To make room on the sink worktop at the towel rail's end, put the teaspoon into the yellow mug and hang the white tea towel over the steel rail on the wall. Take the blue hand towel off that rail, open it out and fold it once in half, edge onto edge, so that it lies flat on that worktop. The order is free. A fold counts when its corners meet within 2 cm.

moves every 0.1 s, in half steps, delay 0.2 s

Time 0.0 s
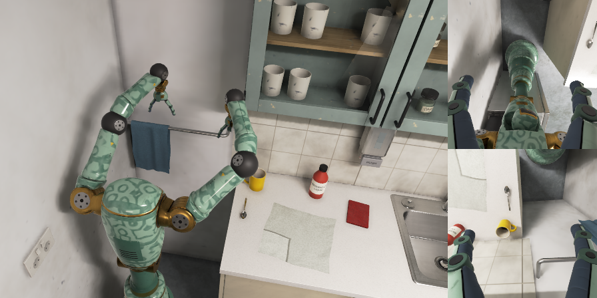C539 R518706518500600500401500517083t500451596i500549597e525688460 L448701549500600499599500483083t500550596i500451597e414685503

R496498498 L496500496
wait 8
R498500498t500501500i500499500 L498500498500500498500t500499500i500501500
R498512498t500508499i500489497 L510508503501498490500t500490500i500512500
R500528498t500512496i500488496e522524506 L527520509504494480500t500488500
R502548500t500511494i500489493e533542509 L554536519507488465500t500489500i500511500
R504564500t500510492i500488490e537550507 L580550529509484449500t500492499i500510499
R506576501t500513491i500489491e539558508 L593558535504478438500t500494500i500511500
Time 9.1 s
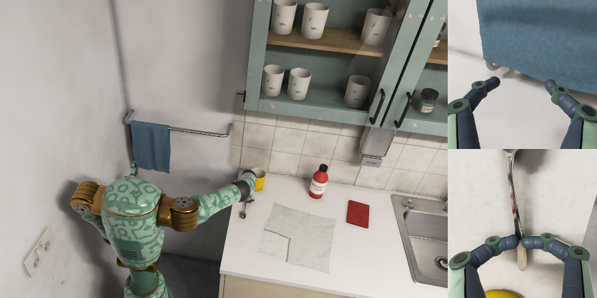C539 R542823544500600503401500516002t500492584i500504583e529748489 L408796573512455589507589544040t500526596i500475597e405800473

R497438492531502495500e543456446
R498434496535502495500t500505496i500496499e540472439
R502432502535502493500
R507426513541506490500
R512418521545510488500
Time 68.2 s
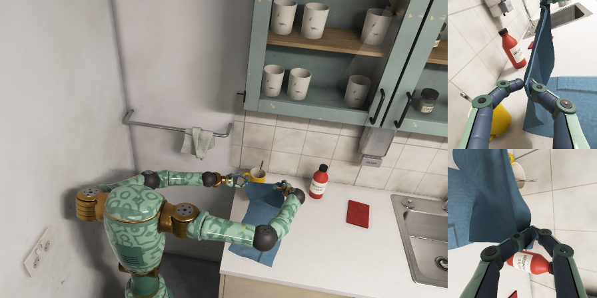C539 R576774513489552585515417553000t500506593i500508598e542742426 L540781527598515510502550413000t500506597i500496595e435766511

R505532448503504486500 L498532460522508504500
R501520464503504486500e490516473 L494522475520508502500
R500512480e495514486 L493512487512506501500
R501504490500502496500 L492506495
hold
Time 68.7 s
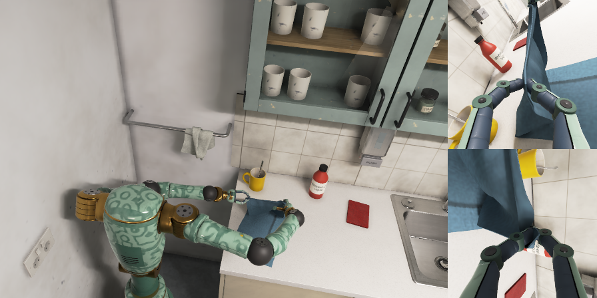C539 R577781502496551586509414551000t500506593i500508598e539745418 L541788518599515505494563423000t500506597i500497595e436772507

R501500492
hold
hold
hold
hold
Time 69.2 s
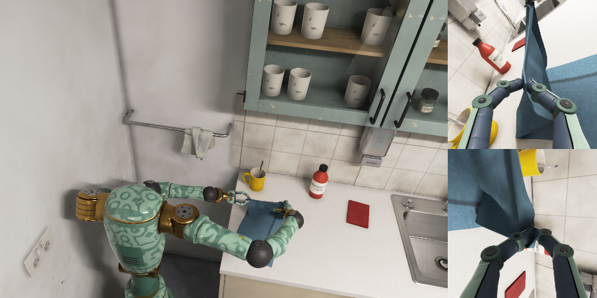C539 R577781502496550586509414550000t500506593i500508598e539745417 L541788517599516505493564423000t500506597i500497595e436771507

hold
hold
hold
hold
hold
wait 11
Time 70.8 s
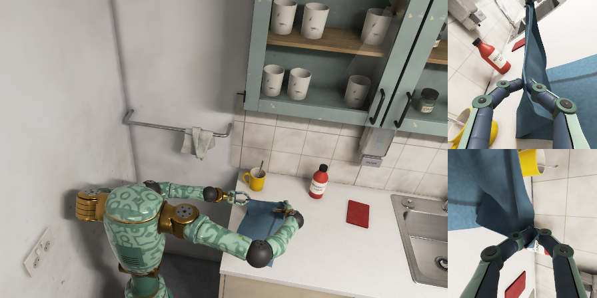C539 R577781502496550586509414550000t500506593i500508598e539745417 L541788517599516505493564423000t500506597i500497595e436771507

hold
hold
hold
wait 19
R499498490500498496500 L490498497502502498500
R499496484503498494500 L489492493507506495500
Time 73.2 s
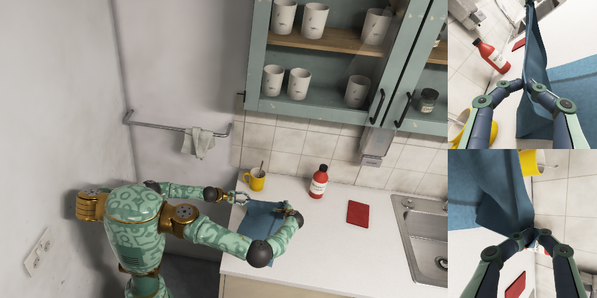C539 R577781502496550586509414550000t500506593i500508598e539745417 L541788517599516505493564423000t500506597i500497595e436771507

R496492476504498496500e489520485 L485484485507508495500
R495488469504498496500 L484476476507508495500
R493484463505498494500 L483470470507510495500
R492482459505498494500 L481466468507510495500
R491482463507498495500 L481466470511506495500
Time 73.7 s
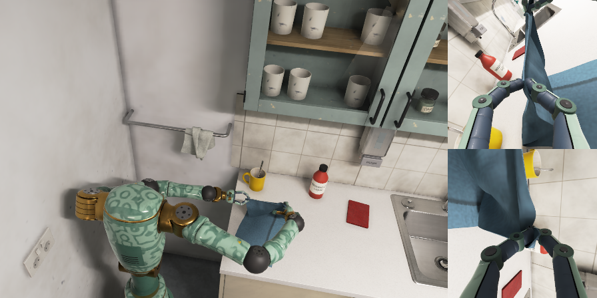C539 R576778496495546589506411546000t500506593i500508598e536748412 L539781511599511497490569428000t500506597i500497595e434770509

R495484467507498493500 L482470474512504495500
R496490474507498491500e487522485 L486478483512504497500
R498496482507498491500e491526491 L489490489510504497500
L490496495506504497500
R501500492500500496500
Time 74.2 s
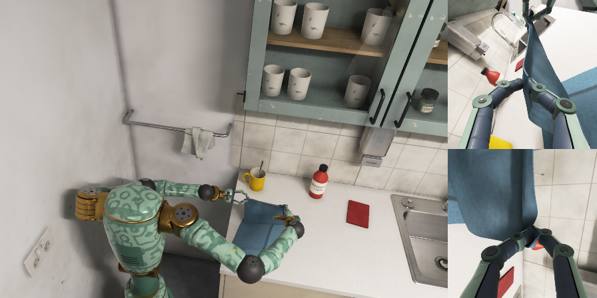C539 R575774491496540592500408540000t500507593i500508598e532752407 L538775506600508494490576436000t500506597i500497595e432772511

hold
R501502492
hold
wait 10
R502496500494498503500 L491494507492496499500
R503488512489496507500 L491486515486492499500
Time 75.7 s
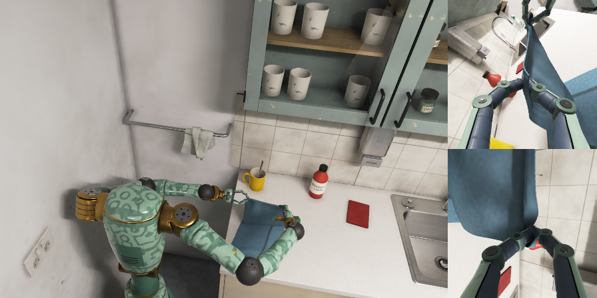C539 R575774490495539592499408539000t500507593i500509598e531752406 L538775506599507493490577437000t500506597i500497595e432771511

R503478528487494509500 L493472530484492497500
R502468542487494509500 L494460544484492497500
R503460555487494509500 L493448556484492497500
R504454563489494511500 L494440562482492496500
R504452567491498511500 L496438564482490496500
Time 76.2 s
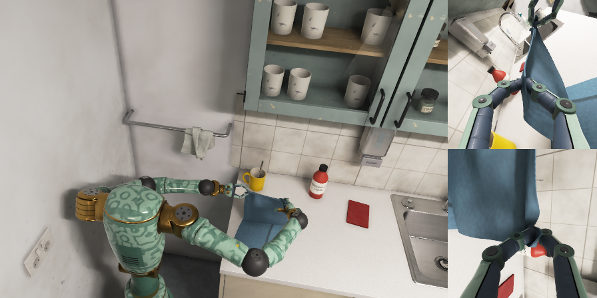C539 R575767501486548587505413549000t500507593i500509598e538746416 L538766515600505499496568427000t500506597i500497595e432766514

R502454564493502509500 L494438562482486494500
R501460560495502510500 L493446558480484494500
R499470558495502510500 L491458555480484494500
R497480558495504508500 L489472557484486497500
R495488556496504504500 L487484557488486499500
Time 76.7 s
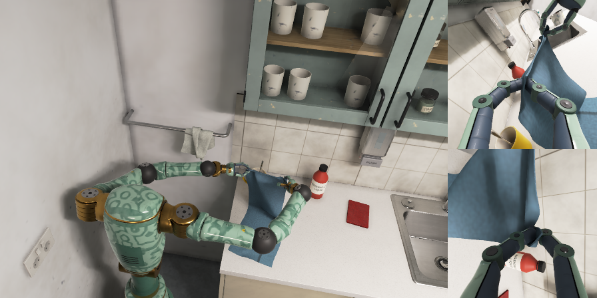C539 R576756518480550584514416553000t500507593i500509598e544742434 L539752531600502509506556417000t500506597i500497595e433753516

R493496552496502502500 L485496551490484501500
R494502544496502502500 L484508543490486501500
R496506522 L488526523492492501500
R498510500 L491538505494496503500
R501512490 L492544495493498505500
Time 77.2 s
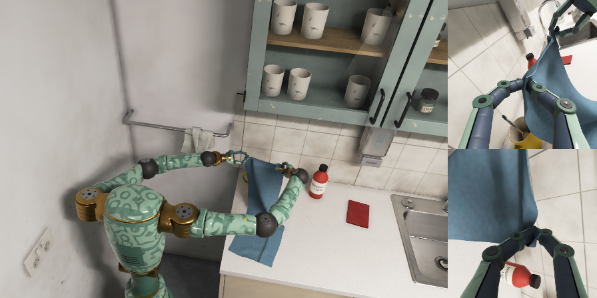C539 R574754532480551584519418554000t500507593i500509598e546742446 L537750544598504521516547413000t500506597i500497595e434749516

R501512488500500500500 L493548491495500506500
R500518482498500498500 L493548485499504506500
R501526470 L494548477502506504500
R504536452496498496500 L496546459504508504500
R506544436 L499546444504510504500
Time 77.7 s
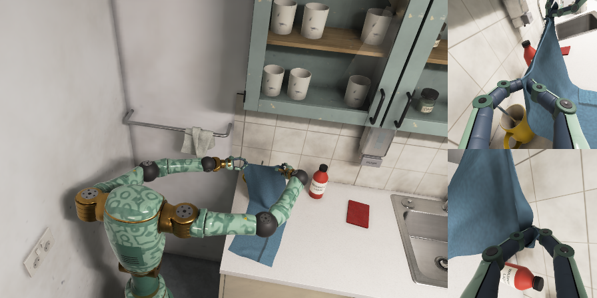C539 R575757530480551584519419555000t500507593i500509598e545742442 L538762543598510519513546412000t500506597i500497595e435753515

R507548428496500496500 L499544440506512505500
R507550428497500494500 L499542440510512503500
R507550428497500494500 L499544440510512503500
R507550428497502494500 L499542442510514503500
R506544434499504490500e488510459 L499538446514512501500e503504494
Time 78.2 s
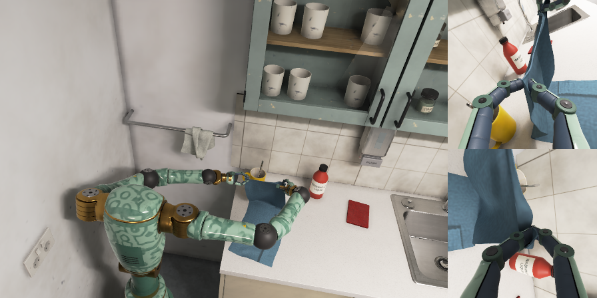C539 R576769514480553582517419556000t500507593i500509598e543742429 L540774528599512510502552414000t500506597i500497595e435764512

R505538442503504488500 L498534454516508501500e504532480
R504528456505504486500 L496530459518508502500e502536480
R503518470505502488500 L494518473516506499500e501514492
R502510482503502492500 L493508489510504499500
Lt500462462
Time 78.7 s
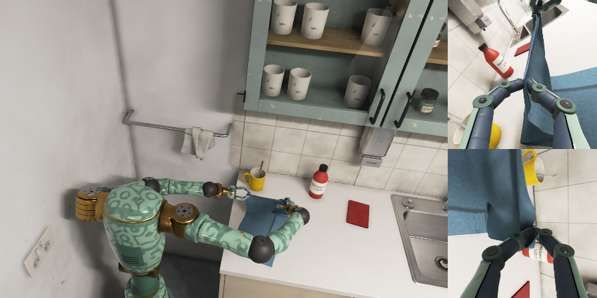C539 R578779501487551585511416553000t500507593i500509598e540745419 L541782516599513503494564423000t500506597i500497595e436769509

Li500537448
hold
hold
hold
hold
